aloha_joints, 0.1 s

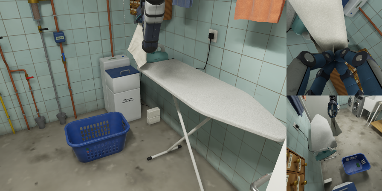R joints -59 29 134 0 -111 -4, 263 429 1239, 41 66 -63, 26 58 77, 5, tips 0 -10 147, 10 0 147, 0 11 147, -8 1 146. Torso joints 667. Base. Camera -662 -754 1466, 54 70 -47, 79 -62 -2
[-1.022, 0.501, 2.331, -0.007, -1.942, -0.075, 0.03, 0.000, -0.010, 0.147, 0.010, 0.000, 0.147, 0.000, 0.011, 0.147, -0.008, 0.001, 0.146, 0.667, 0.000, 0.000, 0.000]

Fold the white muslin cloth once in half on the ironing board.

[-0.936, 0.526, 2.278, 0.008, -1.921, -0.081, 0.00, 0.000, 0.005, 0.138, -0.010, 0.000, 0.134, 0.000, -0.009, 0.135, 0.010, 0.000, 0.135, 0.667, 0.000, 0.000, 0.000]
